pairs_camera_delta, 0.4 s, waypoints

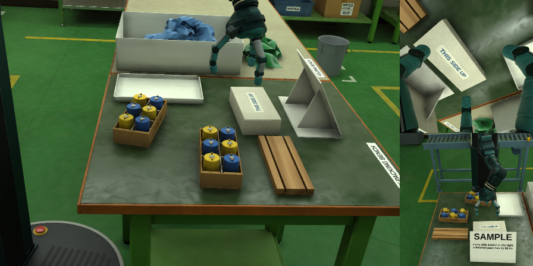R 105 -161 1200, -7 87 49, -54 -45 72, 119, tips 0 -68 153, 59 34 153, -59 34 153. Base. Camera 586, 7 -87 -49

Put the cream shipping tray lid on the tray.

position x=+44 y=-6 z=+15 rotation rx=+0.4 ry=-2.5 rz=-2.3 grip=+22 thumb thumb_x=+0 thumb_y=-13 thumb_z=-1 index index_x=+11 index_y=+6 index_z=-1 middle middle_x=-11 middle_y=+6 middle_z=-1 | base forward=+0 left=+0 turn_left=+0.0
